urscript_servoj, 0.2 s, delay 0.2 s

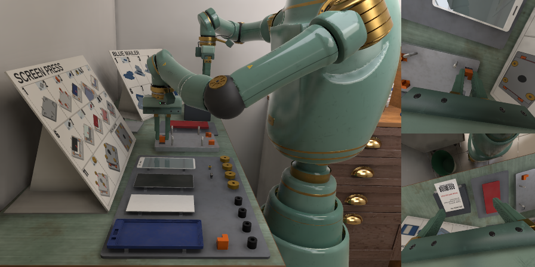R joints 79 75 -66 138 131 -119 102, 340 -300 183, 0 0 -100, 0 100 0, 110. L joints 64 8 -66 83 97 -125 21, 487 15 42, 0 0 -100, 100 6 0, 17. Torso joints 303. Base. Camera 429 877 334, -6 -95 -31, -100 5 5
servoj([1.3773, 1.3133, -1.1574, 2.4004, 2.2804, -2.0838, 1.7772]) # right
rq_move(0) # right
servoj([1.1194, 0.1473, -1.1561, 1.4432, 1.6991, -2.1838, 0.3627]) # left
rq_move(216) # left
set_torso([0.303])
set_base([0.000, 0.000, 0.0000])

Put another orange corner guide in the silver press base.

servoj([1.1116, 0.1502, -1.1548, 1.4407, 1.6863, -2.1746, 0.3512]) # left
rq_move(227) # left
set_base([0.000, 0.000, -0.0004])
